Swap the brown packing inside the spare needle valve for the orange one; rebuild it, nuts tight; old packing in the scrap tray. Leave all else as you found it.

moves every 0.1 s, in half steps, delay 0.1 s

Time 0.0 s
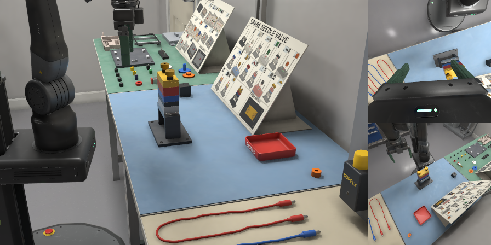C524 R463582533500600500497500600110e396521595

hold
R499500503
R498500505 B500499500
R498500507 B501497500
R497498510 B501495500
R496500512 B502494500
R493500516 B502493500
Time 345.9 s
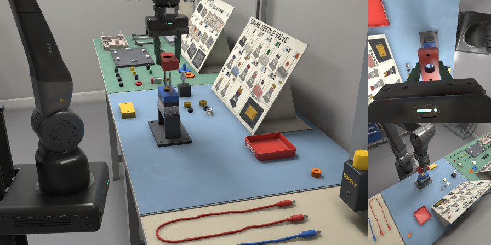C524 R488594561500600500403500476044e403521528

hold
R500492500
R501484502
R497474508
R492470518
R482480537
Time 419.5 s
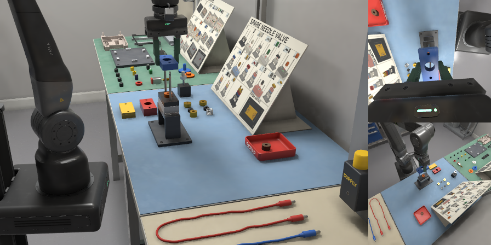C524 R487595561500600500403500476044e403521527

hold
R500502500
R500506500
R500508500
R500510500
R499510498
R499510498
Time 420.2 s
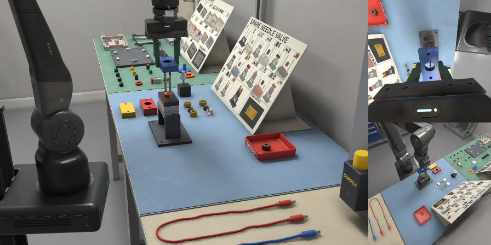C524 R487596561500600500403500476044e403521527

R500510500
R500510500
R500510500
R500512500
R500512500
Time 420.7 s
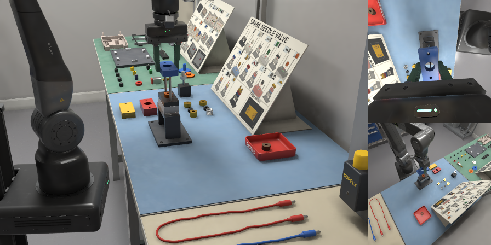C524 R487599561500600500403500476044e404521528

R500498500
hold
hold
hold
hold
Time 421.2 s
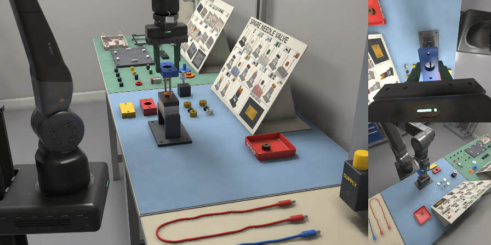C524 R488600561500600500403500476044e404521528

hold
hold
R499502498
R499506498
R499512498
R499498498
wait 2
R500500500
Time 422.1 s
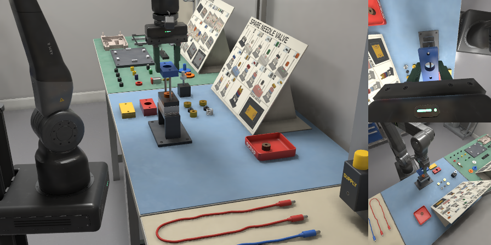C524 R487600561500600500403500476044e403521528

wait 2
R500500500
R499504498
R499508498
R500510500
R500510500
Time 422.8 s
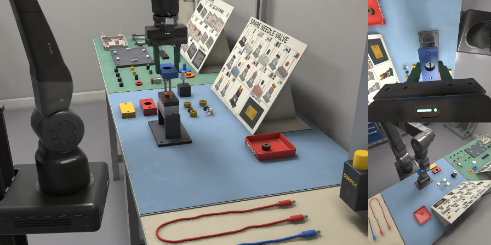C524 R487601561500600500403500476044e404521528

R500510500
R499510498
R499510498
R500510500
R500510500
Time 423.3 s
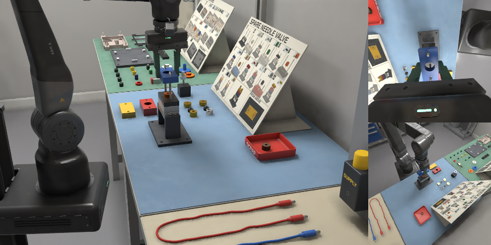C524 R487604561500600500403500476044e404521528

R500510500
R500510500
R500510500
R500510500
R500510500
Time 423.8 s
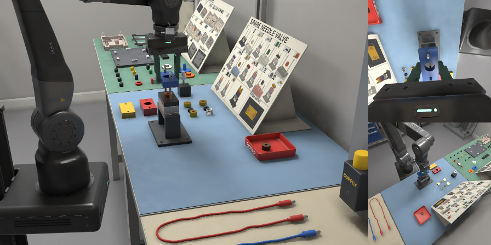C524 R487607561500600500403500476044e405521529

R499510498
R497510499
R499510498
R500510500
R500510500
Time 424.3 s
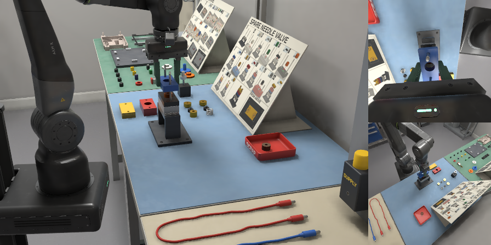C524 R487610561500600500403500476044e406521529

R500510500
R500510500
R500508500
hold
hold
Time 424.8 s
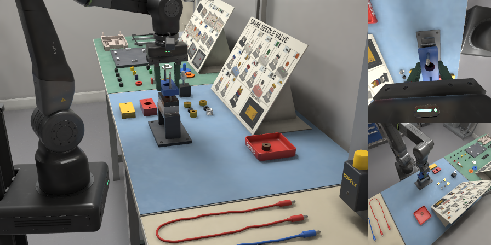C524 R487613561500600500403500476044e407521530

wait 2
R502502499
R501506497
R499506498
R500506500
R500506500
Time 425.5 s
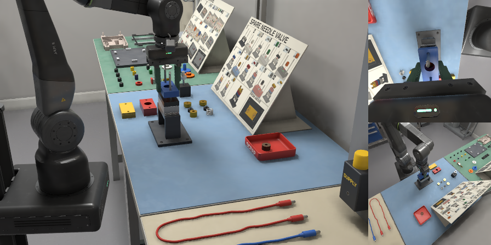C524 R488615561500600500403500476044e408521530

R500506500
R499506498
R499506498
R500504500
R500504500
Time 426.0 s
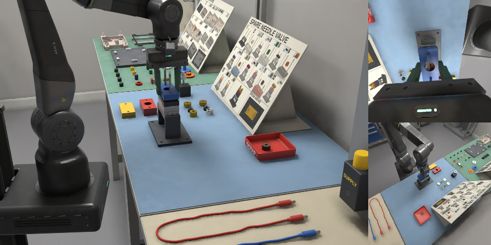C524 R488617561500600500403500476044e408521531

R500504500
R498506501
R500506500
R500504500
R500498500
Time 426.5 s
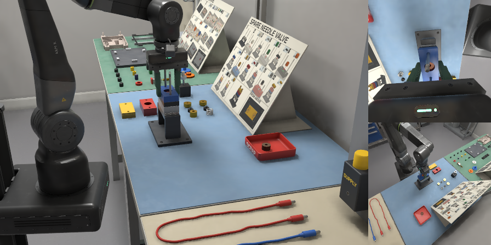C524 R487618561500600500403500476044e409521531

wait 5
R499500498500500500514
R499500498500500500512
hold
R500500500
hold
hold
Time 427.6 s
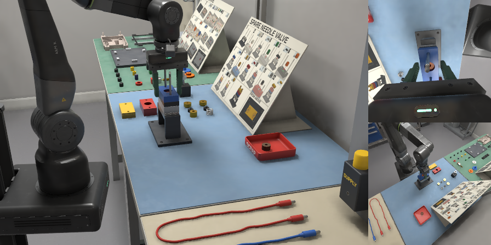C524 R487618561500600500403500476056e409521531

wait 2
R499490498
R499478498
R500464500
R500450500500500500493
R501432502
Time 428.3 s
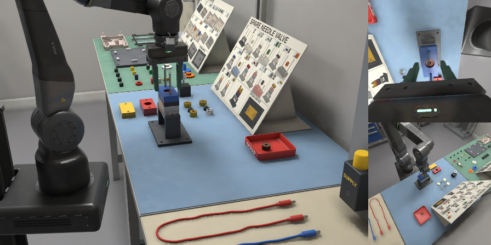C524 R487612561500600500403500476056e407521530

R505420502
R513414512500500500493
R521418526
R532448550500500500494
R544484569
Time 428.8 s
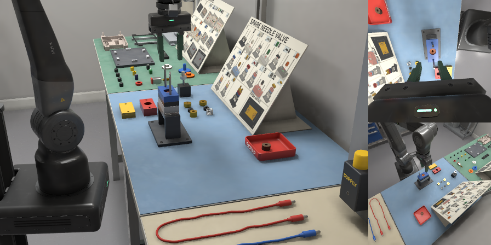C524 R491591565501600500403501476036e405521529

R550510577
R550524577
R542544569
R534564560
R523578547
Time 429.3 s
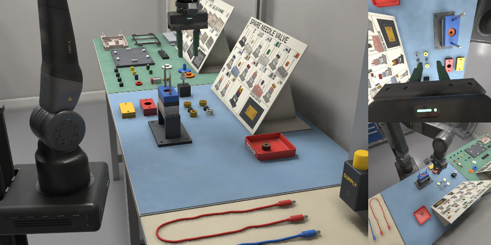C524 R503597585500600500403500476036e422521541

R515586533
R508592520
R504594516
R502594510
R500594504
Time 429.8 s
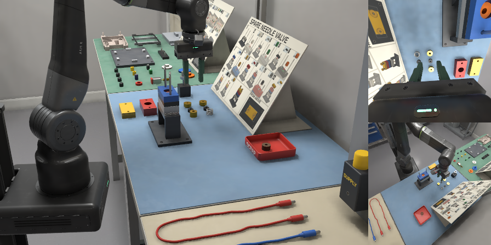C524 R507622592500600500403500476036e433524551

R498586501
R499576498
R499560496
R497546497
R497530497
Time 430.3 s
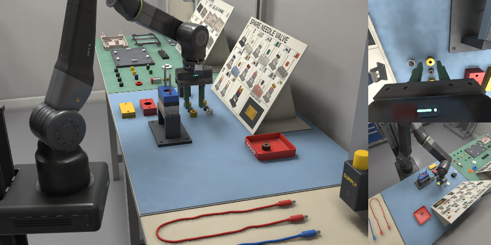C524 R507643593500600500403500476036e441527558

R497518499
R499508498
hold
hold
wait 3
R497498497
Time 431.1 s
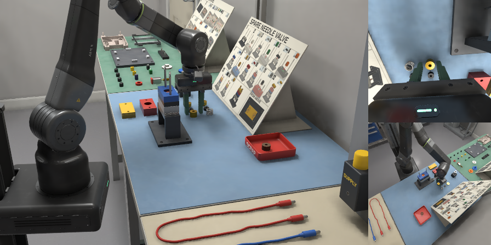C524 R507646593500600500403500476036e443528560

R497498497501500502496
hold
hold
hold
R499500498500500500496
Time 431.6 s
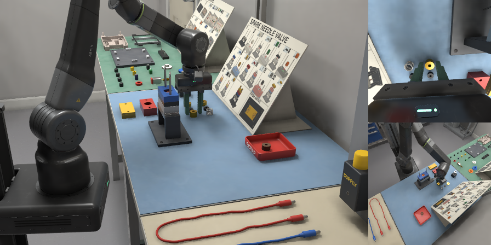C524 R506646592499600500403499476032e443528560

hold
R499498498500500500496
R497498499
R497498499499500498496
hold
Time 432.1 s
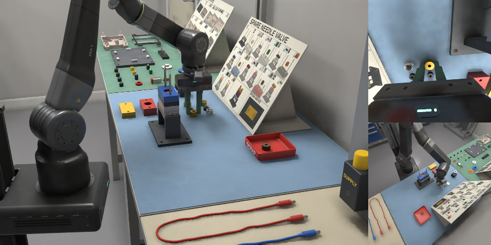C524 R506646592499600500403499476024e443528560

R499498498500500500496
hold
R499500498500500500505
hold
hold
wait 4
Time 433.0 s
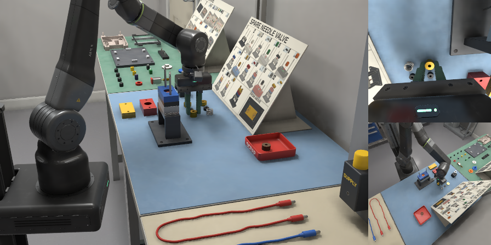C524 R506646592500600500403500476023e443528560

hold
R499490498
R499482498
R499470498
R500458500
R497446499
R497434499
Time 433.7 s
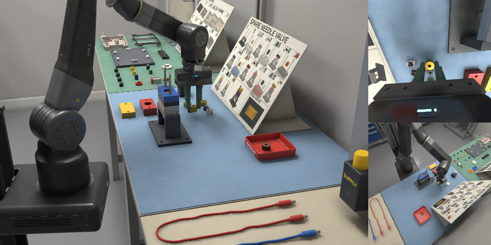C524 R507640592500600500403500476023e441527557

R499422496
R498412494
R497408493
R494410491
R494414485
